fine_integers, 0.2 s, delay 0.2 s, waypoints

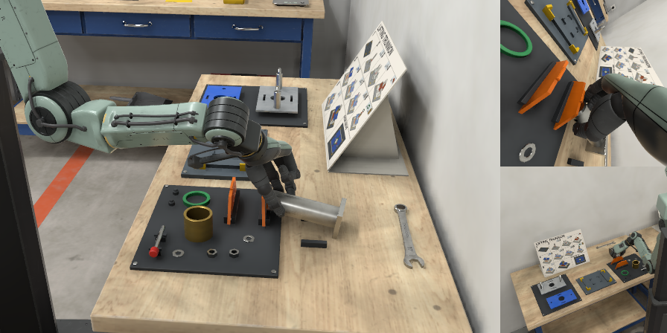R 570 223 899, 41 11 -91, -26 97 0, 37, tips 19 28 149, 31 84 150, 8 84 150, -13 49 72. Base. Camera 1003 -673 1512, -43 77 -47, 87 50 1
57024,22307,89893,-3590,26871,750,3748,1940,2762,14852,3098,8401,14988,781,8438,14961,-1336,4891,7161,0,0,0

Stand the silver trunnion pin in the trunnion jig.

57624,22270,91065,-3542,26783,728,2266,2140,4960,14271,2963,7162,14694,726,7197,14578,-1336,5011,6812,12,0,-7
